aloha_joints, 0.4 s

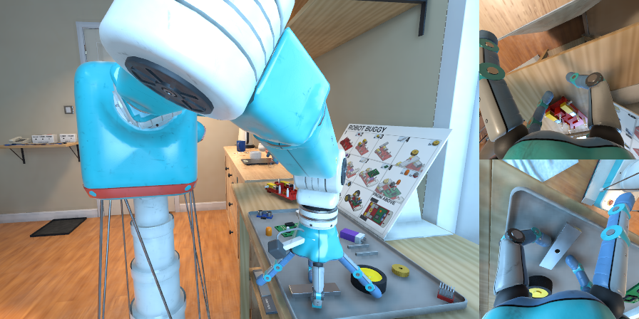R joints 25 95 -52 128 75 -63 -17, 286 -431 814, 0 0 -100, 46 89 0, 35, tips 0 -24 111, 91 0 113, 0 24 111, -97 0 108. L joints 76 48 -69 80 -93 88 62, 540 241 909, 0 0 -100, 96 28 0, 33, tips 0 23 123, 95 0 109, 0 -23 123, -100 0 105. Torso joints 429. Base. Camera 63 -761 1111, 27 95 -17, 96 -27 -1
[1.329, 0.846, -1.210, 1.397, -1.629, 1.528, 1.086, 0.26, 0.000, 0.023, 0.123, 0.095, 0.000, 0.109, 0.000, -0.023, 0.123, -0.100, 0.000, 0.105, 0.431, 1.662, -0.913, 2.235, 1.317, -1.092, -0.302, 0.27, 0.000, -0.024, 0.111, 0.091, 0.000, 0.113, 0.000, 0.024, 0.111, -0.097, 0.000, 0.108, 0.429, 0.000, 0.000, 0.000]

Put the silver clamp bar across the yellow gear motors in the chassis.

[1.329, 0.846, -1.210, 1.397, -1.629, 1.528, 1.086, 0.26, 0.000, 0.023, 0.123, 0.098, 0.000, 0.106, 0.000, -0.023, 0.123, -0.100, 0.000, 0.104, 0.429, 1.661, -0.914, 2.233, 1.314, -1.090, -0.303, 0.21, 0.000, -0.020, 0.111, 0.096, 0.000, 0.109, 0.000, 0.020, 0.111, -0.097, 0.000, 0.109, 0.429, 0.000, 0.000, 0.000]
